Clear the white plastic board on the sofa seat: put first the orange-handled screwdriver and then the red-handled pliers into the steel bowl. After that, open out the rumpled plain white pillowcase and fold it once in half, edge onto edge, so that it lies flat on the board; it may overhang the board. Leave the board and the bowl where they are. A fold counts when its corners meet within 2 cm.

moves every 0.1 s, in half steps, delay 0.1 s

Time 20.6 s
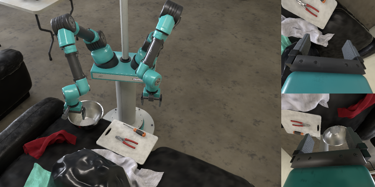C543 R405804513501600500401501512094 L520788525500600500599500488094

hold
R509504503500496500500 L511500498
R524510508500490500494 L529500497
R547518517500484500500 L556500494
R567528525500476500496 L582500489
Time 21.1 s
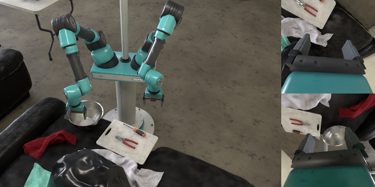C543 R410806514501600500400501506088 L526788524500600500599500488094

R585534530500470500500 L599500487
R590538531500466500495 L607500487
R591538533500466500500 L609500487
R593538535500466500496 L608500486
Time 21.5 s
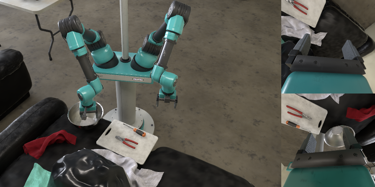C543 R429814521500600500402500481079 L549788522500600500599500488094

R594536533500466500500 L608500486
R594538533502466499495 L608500486
R591538533501466497500 L607500487
R590538531499466498496 L600500489
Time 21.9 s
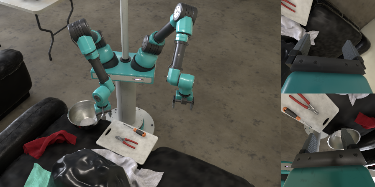C543 R449822528500600500410500457070 L572788519500600500599500488094

R591538533500466500500 L584500490
R591538533500466500495 L559500492
R591540533500466500500 L534500494
R591544533500468500497
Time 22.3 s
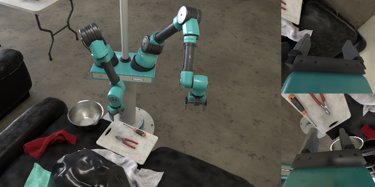C543 R469831536500600500424500435061 L586788517500600500599500488094

R585552530502472499500
R579562529501474497500 L498500501
R570570526499478498500
R563578523500484500500 L500500500
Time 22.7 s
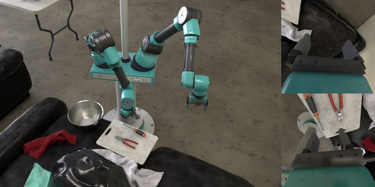C543 R487844542500600500438500421058 L586788517500600500599500488094

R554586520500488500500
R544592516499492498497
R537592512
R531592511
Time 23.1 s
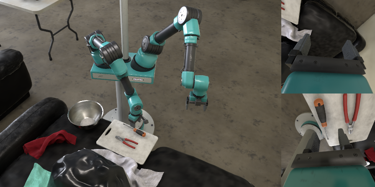C543 R497863546499600500443500418055 L586788517500600500599500488094

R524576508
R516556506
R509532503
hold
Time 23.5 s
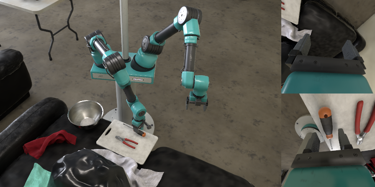C543 R501876547500600500443500418055 L586788517500600500599500488094

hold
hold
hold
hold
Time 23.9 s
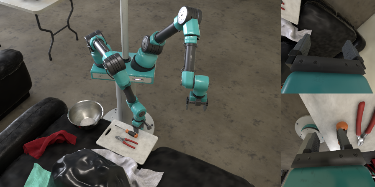C543 R501876547500600500443500418055 L586788517500600500599500488094

hold
R482500495
R461500492500498500500
R439500488500496500500
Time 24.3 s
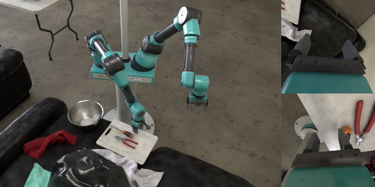C543 R497876546500600500444500417055 L586788517500600500599500488094

R426500487500496500500
R433500487500496500500
R453500490
R475502495
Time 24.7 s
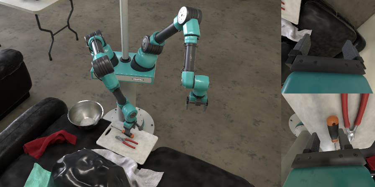C543 R484876544500600500446500416055 L586788517500600500599500488094

hold
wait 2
R498502501500500500488
R496506498
R495510496500502500500
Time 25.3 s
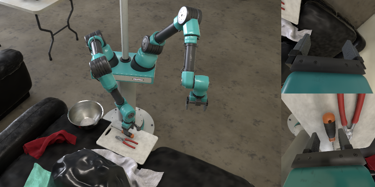C543 R482876543500600500446500416049 L586788517500600500599500488094

R496510498
R496510498500502500500
R495510496500502500500
R495510496500502500500
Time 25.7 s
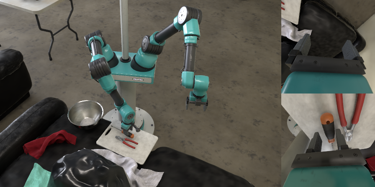C543 R481879543500600500445500417043 L586788517500600500599500488094

R495510496500504500500
R494510499
R494510499
R497510499
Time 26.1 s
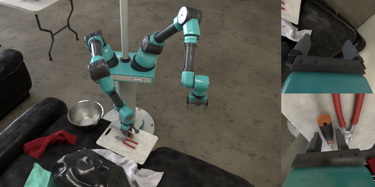C543 R480881542500600500443500418043 L586788517500600500599500488094

R500510500
R500512500
R500512500
R500512500
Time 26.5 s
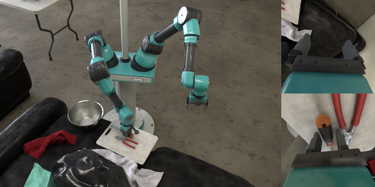C543 R480883542500600500443500418043 L586788517500600500599500488094

R502510499
R502510499
R500512500
R498512501
